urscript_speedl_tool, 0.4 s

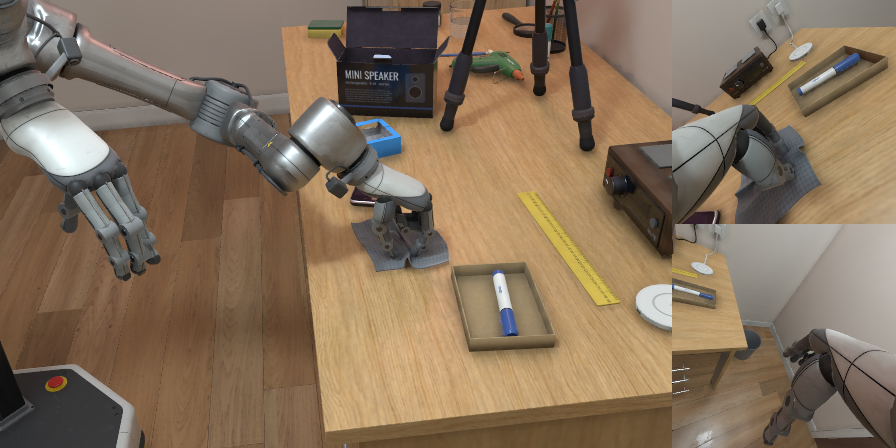R -262 408 627, 0 100 0, 77 0 -63, 104, tips 9 -10 133, 25 112 135, 7 113 135, -11 113 131. L 70 641 908, 0 100 -1, -99 0 -10, 4, tips 16 -37 132, 18 -67 134, 7 -47 77, -11 -44 69. Camera 656, -3 54 84, 100 6 0

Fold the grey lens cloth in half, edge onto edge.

speedl(in_tool([0.000, 0.000, 0.000, 0.00, 0.00, 0.00]), a=5) # right
rq_move(0) # right
set_thumb([0.000, 0.000, 0.000]) # right
set_index([0.000, 0.000, 0.000]) # right
set_middle([0.000, 0.000, 0.000]) # right
set_ring([0.000, 0.000, 0.000]) # right
speedl(in_tool([-0.008, 0.000, -0.033, 0.01, -0.01, -0.01]), a=5) # left
rq_move(255) # left
set_thumb([0.000, 0.008, 0.004]) # left
set_index([-0.002, -0.006, 0.004]) # left
set_middle([0.000, 0.000, -0.007]) # left
set_ring([0.000, 0.000, -0.007]) # left
